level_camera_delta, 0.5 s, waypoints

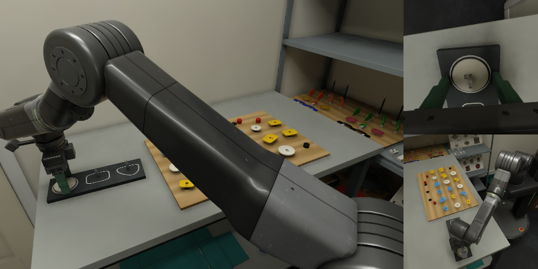R -400 494 564, 0 100 0, -38 0 93, 70. Base. Camera 519, -1 52 85, 100 2 0

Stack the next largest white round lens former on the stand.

R510465505500500500500 B500500500
